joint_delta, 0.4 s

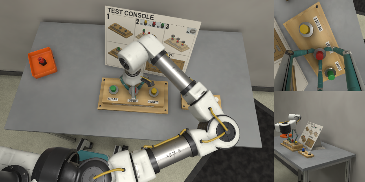R joints 93 64 -76 118 -87 100 105, 437 -237 65, 0 1 -100, -62 78 0, 40, tips 0 -26 198, 26 10 199, -20 16 198. Torso joints 254. Base. Camera 116 -313 871, 37 7 -93, 17 -98 0

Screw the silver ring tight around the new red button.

R512503486503504495639485t500533488i452484480m534468481 B500500500
